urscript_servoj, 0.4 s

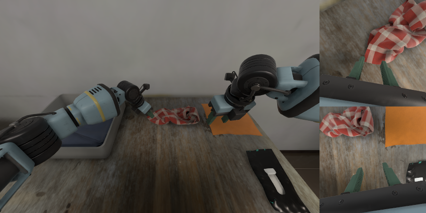R joints 125 48 -87 112 -96 87 -125, 527 -210 942, 25 4 -97, 16 -99 0, 50. L joints 105 16 -78 61 75 -63 -4, 698 58 813, 31 -33 -89, -73 -68 0, 41. Torso joints 359. Base. Head 0 40. Camera 216 0 1269, 76 0 -64, 0 -100 0
servoj([2.1886, 0.8445, -1.5101, 1.9628, -1.6834, 1.5144, -2.1800]) # right
rq_move(140) # right
servoj([1.8361, 0.2831, -1.3574, 1.0631, 1.3159, -1.0942, -0.0722]) # left
rq_move(159) # left
set_torso([0.359])
set_base([0.000, 0.000, 0.0000])
set_head([0.0004, 0.7005])

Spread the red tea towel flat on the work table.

servoj([1.8309, 0.2742, -1.3583, 1.0507, 1.3119, -1.0855, -0.0782]) # left
set_head([0.0023, 0.7012])
